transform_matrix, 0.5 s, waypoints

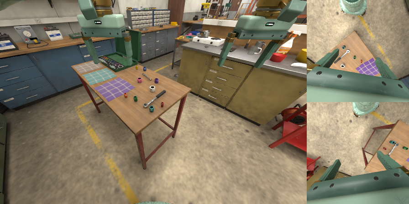R 487 -289 391, 0 0 -100, 10 100 0, 110. L 504 140 393, 0 0 -100, 10 100 0, 110. Base. Head 0 43. Camera 148 1 529, 73 0 -68, 0 -100 0
right matrix: -0.995 0.098 0.002 0.487 0.098 0.995 -0.001 -0.289 -0.003 -0.001 -1.000 0.391; gripper: 0.110
left matrix: -0.995 0.099 0.001 0.504 0.099 0.995 -0.001 0.140 -0.001 -0.001 -1.000 0.393; gripper: 0.110
base: 0.000 0.000 0.000
head: -0.001 0.752

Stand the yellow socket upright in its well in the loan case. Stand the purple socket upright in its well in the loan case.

right matrix: -0.995 0.099 0.001 0.489 0.099 0.995 -0.001 -0.290 -0.002 0.000 -1.000 0.390
left matrix: -0.995 0.099 0.000 0.505 0.099 0.995 0.000 0.139 0.000 0.000 -1.000 0.392
base: 0.003 0.037 -0.062
head: 0.000 0.752
